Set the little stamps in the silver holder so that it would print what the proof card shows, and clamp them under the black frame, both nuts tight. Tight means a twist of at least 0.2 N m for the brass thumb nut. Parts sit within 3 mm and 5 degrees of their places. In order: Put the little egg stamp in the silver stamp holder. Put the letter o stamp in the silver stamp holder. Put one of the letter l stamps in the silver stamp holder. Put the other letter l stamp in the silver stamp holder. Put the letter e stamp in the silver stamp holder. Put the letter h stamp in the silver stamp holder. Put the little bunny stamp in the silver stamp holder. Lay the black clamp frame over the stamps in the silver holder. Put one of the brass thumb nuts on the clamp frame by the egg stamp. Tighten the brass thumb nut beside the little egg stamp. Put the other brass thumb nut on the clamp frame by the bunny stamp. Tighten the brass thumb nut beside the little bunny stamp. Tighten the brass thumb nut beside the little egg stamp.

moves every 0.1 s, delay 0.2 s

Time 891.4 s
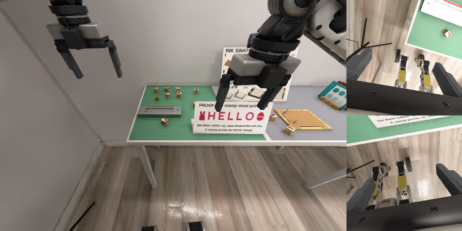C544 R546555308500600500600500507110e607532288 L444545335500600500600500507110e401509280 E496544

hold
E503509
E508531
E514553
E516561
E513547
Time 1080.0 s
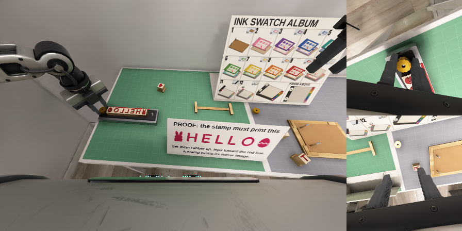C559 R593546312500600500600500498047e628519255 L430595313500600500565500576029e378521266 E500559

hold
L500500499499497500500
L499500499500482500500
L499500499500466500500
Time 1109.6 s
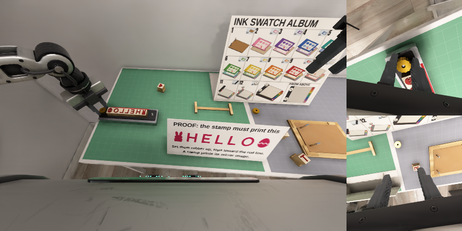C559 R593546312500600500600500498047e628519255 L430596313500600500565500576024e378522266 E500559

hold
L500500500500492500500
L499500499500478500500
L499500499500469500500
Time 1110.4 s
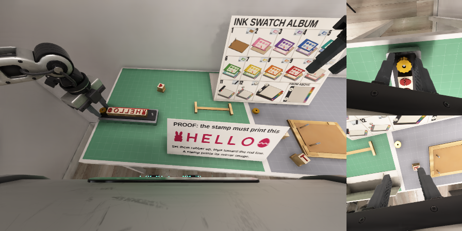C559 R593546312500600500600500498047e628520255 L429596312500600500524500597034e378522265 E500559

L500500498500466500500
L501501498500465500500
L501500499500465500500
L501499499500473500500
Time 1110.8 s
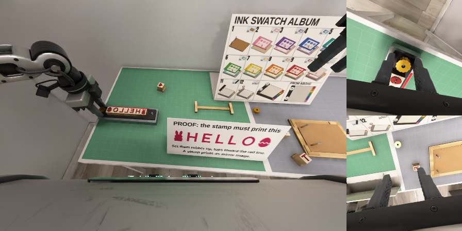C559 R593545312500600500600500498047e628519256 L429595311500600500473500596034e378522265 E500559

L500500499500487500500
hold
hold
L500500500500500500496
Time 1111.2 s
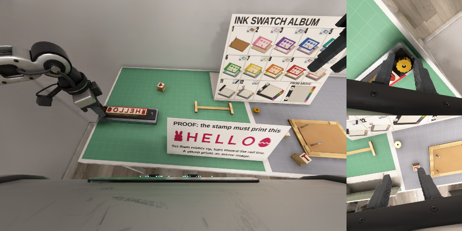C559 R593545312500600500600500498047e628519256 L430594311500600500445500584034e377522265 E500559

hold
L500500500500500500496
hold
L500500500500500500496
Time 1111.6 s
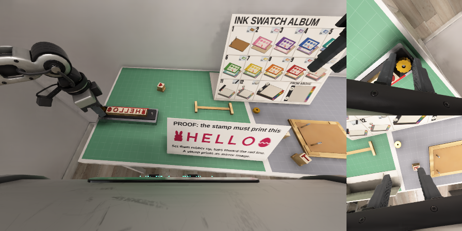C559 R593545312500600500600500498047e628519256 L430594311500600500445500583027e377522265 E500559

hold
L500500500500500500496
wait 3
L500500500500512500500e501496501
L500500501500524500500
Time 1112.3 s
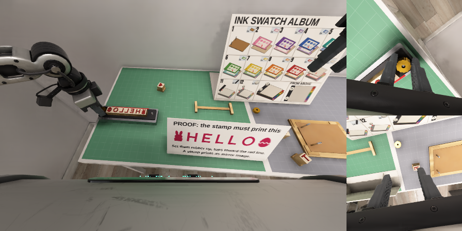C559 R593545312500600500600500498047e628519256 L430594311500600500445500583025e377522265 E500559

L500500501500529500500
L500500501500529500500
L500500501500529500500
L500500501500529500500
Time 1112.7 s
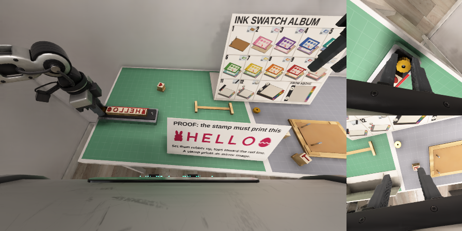C559 R593545312500600500600500498047e628519256 L429594312500600500475500597025e378521265 E500559

L500500501500529500500
L500500501500529500500
L500500501500529500500e502497503
L500500500500529500500
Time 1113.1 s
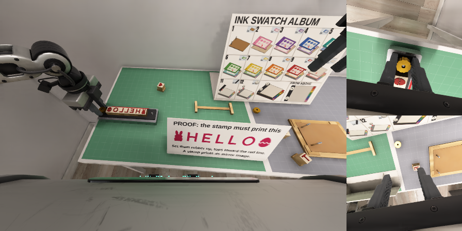C559 R593545312500600500600500498047e628519256 L429594312500600500518500598025e378521265 E500559

L500500500500529500500
L500500500499526500500
L500500499499516500500
L500500499500506500500
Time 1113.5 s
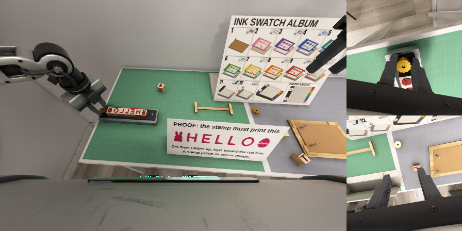C559 R593546312500600500600500498047e628519255 L430596313500600500557500582025e378522266 E500559

hold
hold
L499500499499500500515
L499500499499500500509
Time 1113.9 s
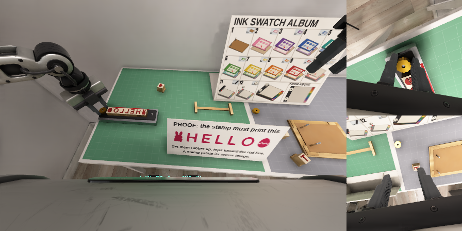C559 R593546312500600500600500498047e628519255 L430595313500600500565500576025e378522266 E500559

hold
hold
hold
hold
hold
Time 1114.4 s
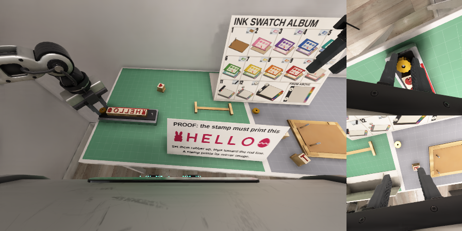C559 R593546312500600500600500498047e628519255 L430595313500600500566500575032e378522266 E500559

hold
L500500500500492500500
L500500499500478500500
L500500499500468500500
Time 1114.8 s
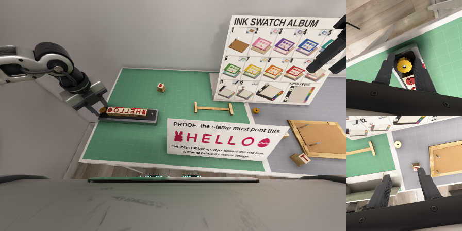C559 R593546312500600500600500498047e628519255 L430595313500600499562500578034e378522266 E500559

L500500499500466500500
L500500498500466501500e500498500
Re500503501 L500500498500465501500
L500500499501465500500
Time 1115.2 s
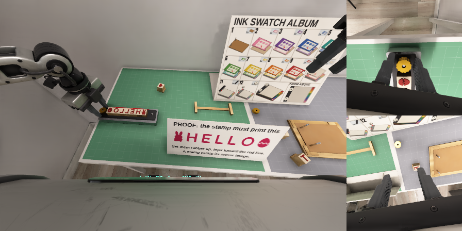C559 R593546312500600500600500498047e628519255 L429595312500600499518501598034e378522265 E500559

L500500499500466500500e499499498
L500500499500466500500
L501500499500465500500
L501500498500473500500
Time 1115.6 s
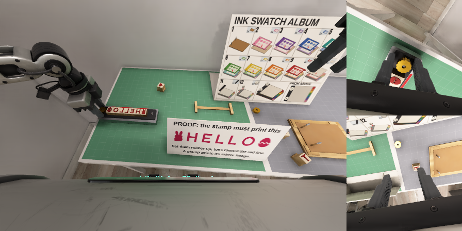C559 R593545312500600500600500498047e628520256 L429595312500600500467500594034e378521265 E500559

L500500499500487500500
hold
hold
L500500500500500500496
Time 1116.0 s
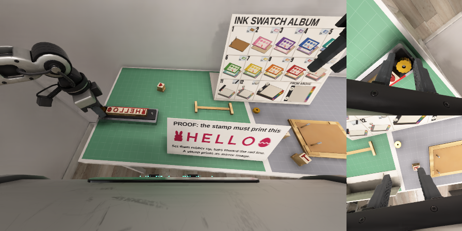C559 R593545312500600500600500498047e628519256 L430595311500600500445500583034e377522265 E500559

hold
hold
L500500500500500500496
hold
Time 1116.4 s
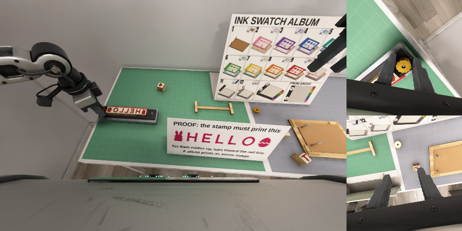C559 R593545312500600500600500498047e628519256 L430595311500600499445500583030e377522265 E500559

L500500500500500500496
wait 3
L500500500500500500496
hold
hold
L500500501500511500500
L500500501500521500500
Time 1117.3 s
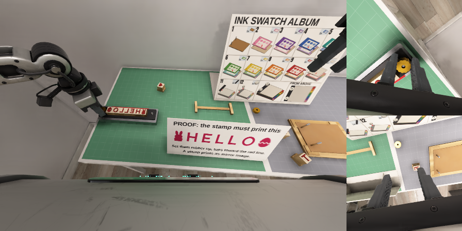C559 R593545312500600500600500498047e628520256 L429595311500600500445500583024e377522265 E500559

L500499501500524500500
L500499501500525500500
L500500501500525500500e501496502
L501500501500525500500
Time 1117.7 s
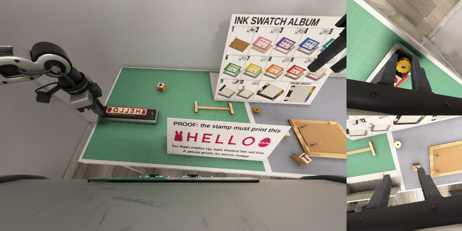C559 R593545312500600500600500498047e628519256 L429595311500600500471500596024e378522265 E500559

L501500501500525500500
L501500501500525500500
L501499501500524499500
L501499501500524499500
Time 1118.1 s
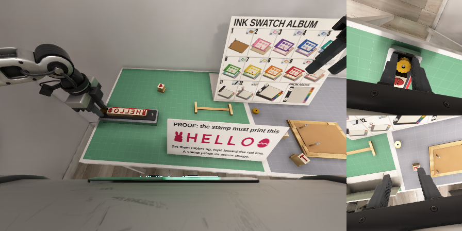C558 R593547312500600500600500498047e628520255 L429596312499600500508500600024e378522266 E500559

L501499500500525500500
L501500500500525500500
L501500500500525500500
L501500500500523500500
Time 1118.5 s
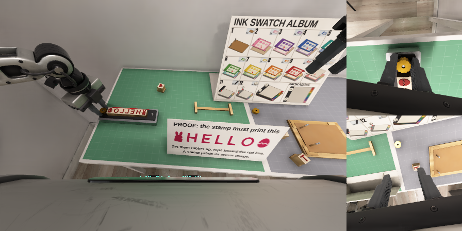C559 R593546312500600500600500498047e628520255 L430596313500600500543500590024e378522266 E500559

L501500499499514500500
L501500499499505500500
hold
hold
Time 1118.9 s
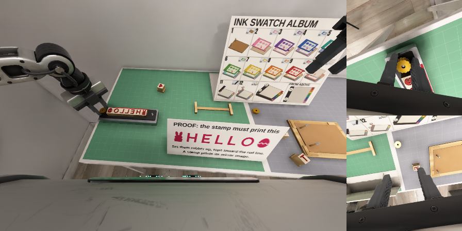C559 R593546312500600500600500498047e628520255 L430596313500600500565500576024e378522266 E500559

L500500499500500500514
L500500499500500500510
L500500499
hold
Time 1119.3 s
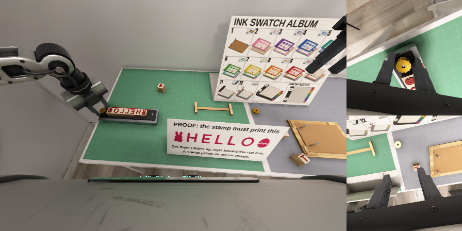C559 R594546312500600500600500498047e628520255 L430596313500600500566500575034e378522266 E500559

L500500500500492500500
L499500499500478500500e501497500
L499500498500468500500
L499500498500465500500
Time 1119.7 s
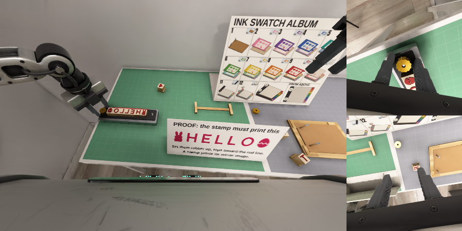C559 R593547312500600500600500498047e628520255 L430596312500600500554500584034e378522266 E500559

L500500499500465500500
L500500499500466500500
L500499499500466500500
L500499499500466500500
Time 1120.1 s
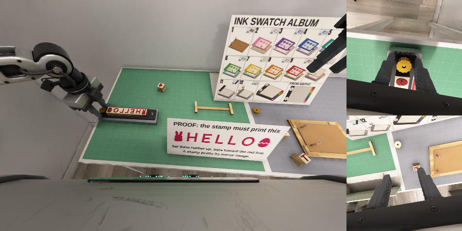C559 R593546312500600500600500498047e628520256 L430595312500600500505500600034e378522265 E500559

L501500499500465500500e501498501
L501501499500465500500
L501501499500473500500
L500500499500487500500
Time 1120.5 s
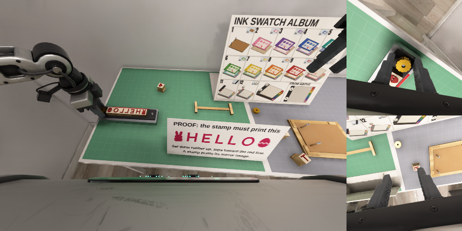C559 R593546312500600500600500498047e628520255 L430595311500600500455500589034e378522265 E500559

hold
hold
L500500500500500500496
hold
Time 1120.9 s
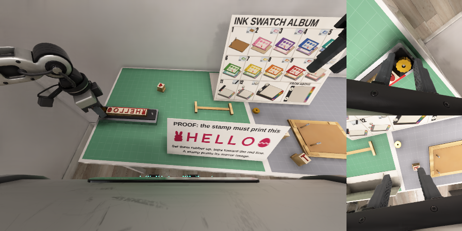C559 R593546312500600500600500498047e628520256 L430595311500600500445500583034e378522265 E500559

L500500500500500500496
hold
L500500500500500500496
hold
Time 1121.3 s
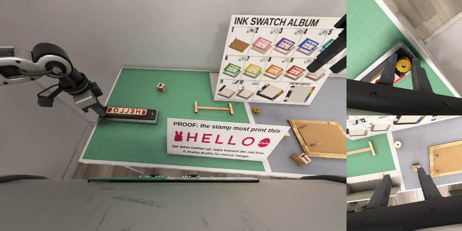C559 R593546312500600500600500498047e628520256 L430595311500600500445500583026e378522265 E500559

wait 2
L499500501500511500496
L499500501500521500500
L499500502500525500500
L499500502500524500500
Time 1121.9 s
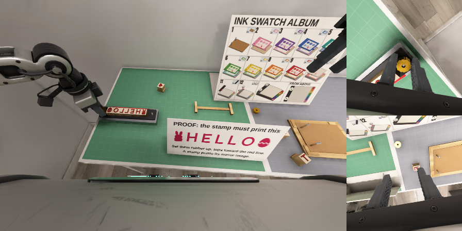C559 R593546312500600500600500498047e628520256 L430595311500600500454500589025e378522265 E500559

L500500501500518500500
L500500501500511500500
L500500501500509500500
L500500501500509500500
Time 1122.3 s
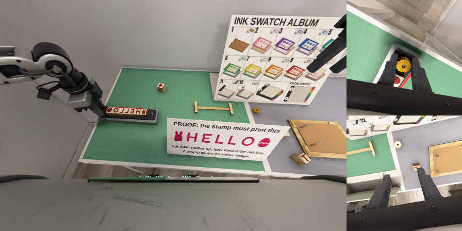C559 R593546312500600500600500498047e628520256 L430595312500600499482500598024e378522265 E500559

L500500501500508500506
L500500500500508500500
L500500500500509500500
L500500500500509500500
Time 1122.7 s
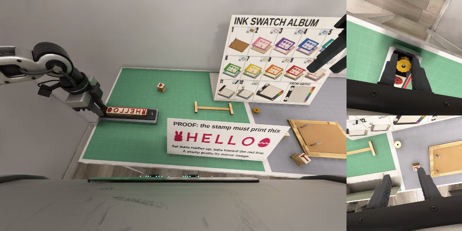C559 R593546312500600500600500498047e628520256 L430595312500600499494501600024e378522265 E500559

L500500500500499500500
hold
hold
hold
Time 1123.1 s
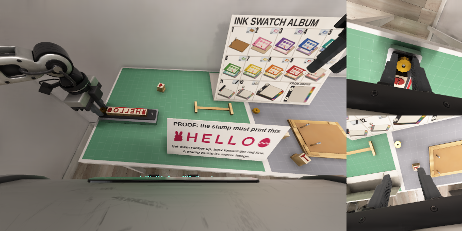C559 R593546312500600500600500498047e628520255 L430595312500600499499501600024e378522265 E500559

hold
L500500500500500500515
L500500500500500500512
hold
hold
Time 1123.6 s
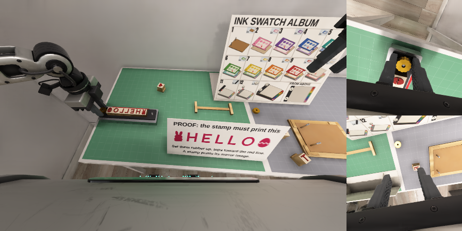C559 R593546312500600500600500498047e628520256 L430595312500600499498501600039e378522265 E500559

hold
hold
R499504500 L500499500
R499508501 L500497500
R498515502 L500495500
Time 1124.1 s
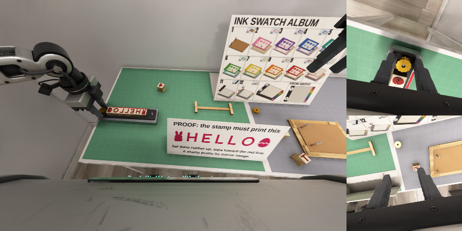C559 R593546312500600500600500498047e628520255 L430595312500600499498501600036e378522265 E500559

R497521504 L500492500
R496527504 L500490500
R495531505500499500497 L500489500500499500500
R495534506 L496491501500494500500
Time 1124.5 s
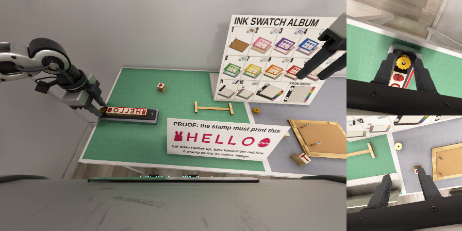C559 R592555313500600500600500498047e629521255 L430592312500600500498500600036e377521265 E500559

R494534507 L491493501500489500500
R494533506 L487495501500486500500
R494532505501499500500 L486496501500484500500
R496531505 L486496501500484500500
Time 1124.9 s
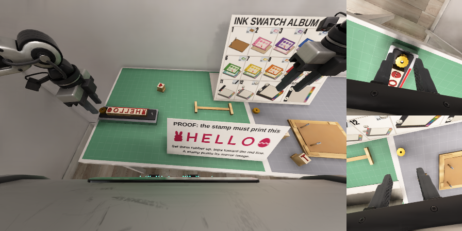C559 R590570316500600499600500499044e628524256 L426588312500600500485500599036e376521262 E500559

R497528505 L487496501500484500500
R498525504 L488496501500486500500
R499523503 L490496501500489500500
R500522503 L492497500500492500500
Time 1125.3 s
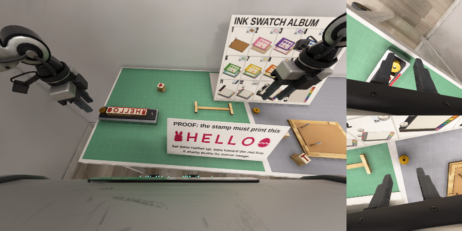C559 R588582318500600500600500500044e628527257 L421587313500600500462500593036e375522258 E500559

R501521503 L495499500500495500500
R501519502
R501515502
R500511501
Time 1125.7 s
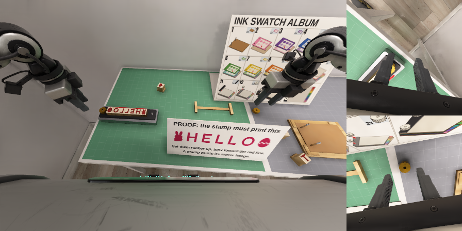C559 R588591319500600500600500500044e627529259 L418586313500600500455500589036e374522256 E500559

R500507501
hold
hold
hold
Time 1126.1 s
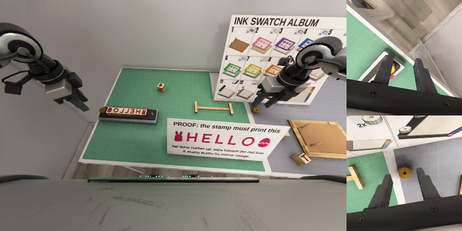C559 R588594319500600500600500500044e627530259 L418586313500600500455500589036e374522256 E500559

R500500500
R500502500
R500503500500500500497
R500505499
R500505499
R500505500
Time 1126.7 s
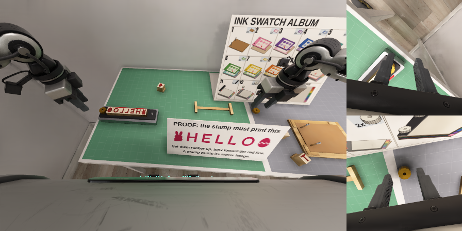C559 R588595319500600500600500500041e627530259 L418586313500600500455500589036e374522256 E500559

R500505500
R500506500
R500506499
R500506499500500499497e499498503
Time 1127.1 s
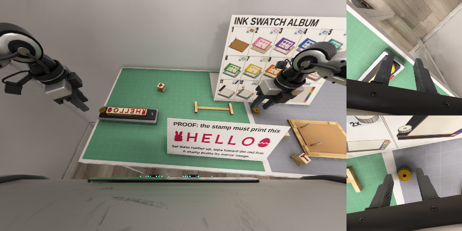C559 R588598319500600500600500500041e627531259 L418586313500600500455500589036e374522256 E500559

R499506500
R499506501
R500506499
R500504499
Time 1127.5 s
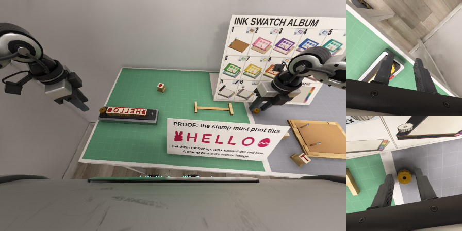C559 R588600319501600500600499500038e627530260 L418586313500600500455500589036e374522256 E500559

R500502500
hold
hold
R500500500500500500493
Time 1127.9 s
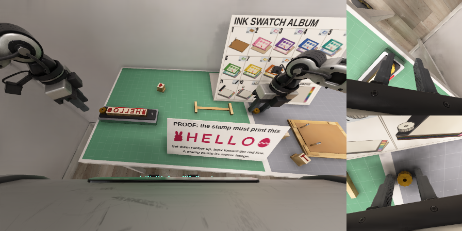C559 R588602319500600500600500500038e627531260 L418586313500600500455500589036e374522256 E500559

hold
R500500500500500500493
hold
R500500500500500500493
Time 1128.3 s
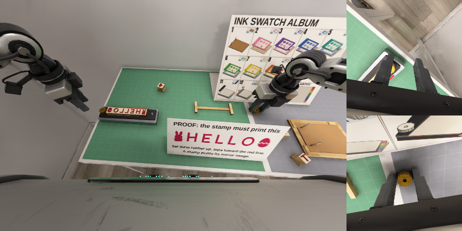C559 R588602319500600500600500500025e627531260 L418586313500600500455500589036e374522256 E500559

hold
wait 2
R499498500
R499495500
R499490500500500501500
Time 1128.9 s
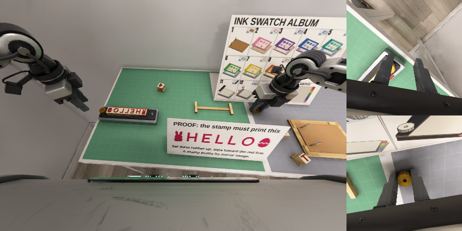C559 R588602319501600500600499500025e627531260 L418586313500600500455500589036e374522256 E500559

R499486499
R498481498499501500500
R496477497499502500500
R490474495500503500500
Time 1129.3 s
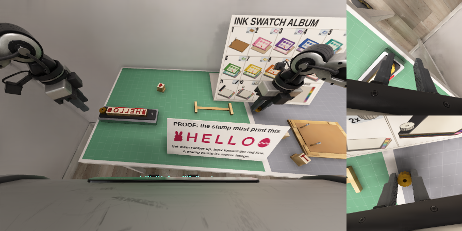C559 R588596318500600500600500499025e627529259 L418586313500600500455500589036e374522256 E500559

R485472495500504500500
R477478496500507500500
R470486499500511500500
R466493500499514500500
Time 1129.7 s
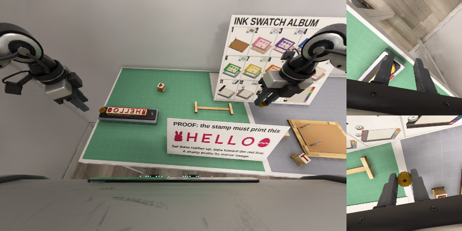C559 R581585317500600500600500492025e627528261 L418586313500600500455500589036e374522256 E500559

R464496501499515501500
R464498502500515500500e488499526
R463499502500515500500
R462499502500516500500
